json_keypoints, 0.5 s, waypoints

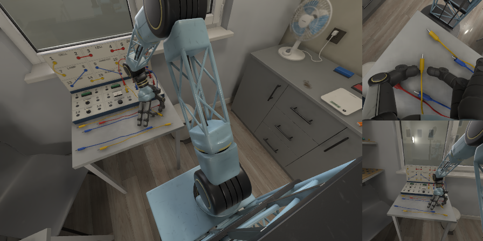R 569 31 14, -49 -17 -86, -47 88 10, 18, tips 0 -22 158, 30 125 157, 0 20 160, -30 125 157. Base. Camera 6 170 692, 53 -27 -80, -46 -89 0
{"arm": {"points": [627.4, 50.5, 117.0, 578.1, 13.9, 12.2, 560.1, 47.2, 15.9], "thumb": [0.0, -21.6, 158.1], "index": [30.3, 124.9, 156.7], "middle": [0.0, 19.8, 160.1], "ring": [-30.3, 124.6, 157.0]}, "base": [0.0, 0.0, 0.000]}

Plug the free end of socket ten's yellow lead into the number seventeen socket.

{"arm": {"points": [626.3, 49.7, 110.0, 577.5, 14.9, 4.5, 560.8, 46.5, 8.0], "thumb": [0.0, -19.2, 158.3], "index": [30.3, 124.8, 156.8], "middle": [0.0, 16.8, 160.1], "ring": [-30.3, 125.3, 156.9]}, "base": [0.1, 0.0, 0.000]}
